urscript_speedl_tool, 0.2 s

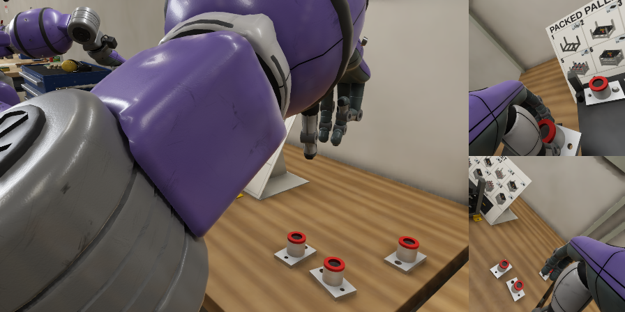R 109 145 434, 0 100 -1, 56 1 83, 50, tips 15 14 124, 24 80 126, 7 79 125, -10 40 66. L -312 219 1038, -1 100 0, -43 -1 -90, 27, tips 15 -26 124, 23 -67 126, 6 -68 125, -10 -43 55. Base. Camera 451, 0 36 93, 100 0 0

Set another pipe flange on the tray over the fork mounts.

speedl(in_tool([0.000, 0.000, 0.000, 0.00, 0.00, 0.00]), a=5) # right
rq_move(122) # right
set_thumb([0.000, 0.000, 0.000]) # right
set_index([0.000, 0.000, 0.000]) # right
set_middle([0.000, 0.000, 0.000]) # right
set_ring([0.000, 0.000, 0.000]) # right
speedl(in_tool([0.160, 0.118, -0.037, 0.03, 0.00, -0.73]), a=5) # left
rq_move(223) # left
set_thumb([0.000, 0.000, 0.000]) # left
set_index([0.000, 0.000, 0.000]) # left
set_middle([0.000, 0.000, 0.000]) # left
set_ring([0.000, 0.000, 0.000]) # left
set_base([0.000, 0.000, 0.00])
